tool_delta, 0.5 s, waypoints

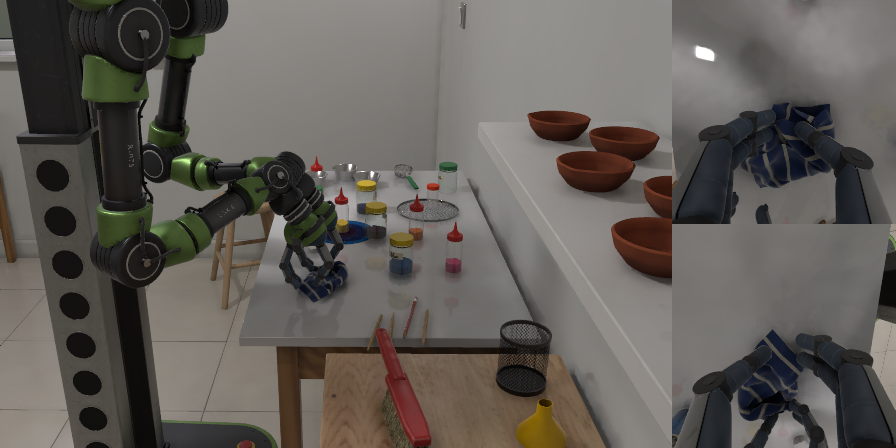R -70 680 1374, 0 100 0, -100 0 9, 26, tips 0 -22 145, 12 21 147, -12 21 147. L -48 696 1501, 0 100 1, 99 0 14, 22, tips 0 21 145, 12 -18 146, -12 -19 146. Base. Camera 728, 0 37 93, 100 1 0

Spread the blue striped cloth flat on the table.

R500500500500500500499t500500500i500500500m500501500 L500501492500500500502t500500500i500497500m500498500 B500500500
